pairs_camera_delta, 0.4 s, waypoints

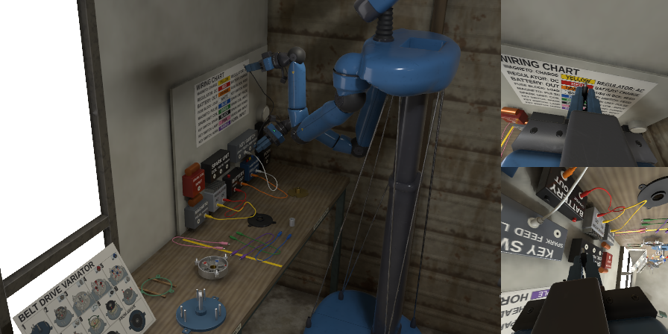R 33 -87 2618, -78 62 -4, 53 62 -58, 11. L -3 -424 2448, -85 13 51, 43 -37 82, 11. Base. Camera 1256, 1 -91 -41

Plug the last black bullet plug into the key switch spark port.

R: position x=+0 y=-6 z=-1 rotation rx=+14.2 ry=-6.0 rz=-2.6 grip=-11 | L: position x=-6 y=+49 z=-1 rotation rx=-1.8 ry=+1.5 rz=-3.3 grip=-11
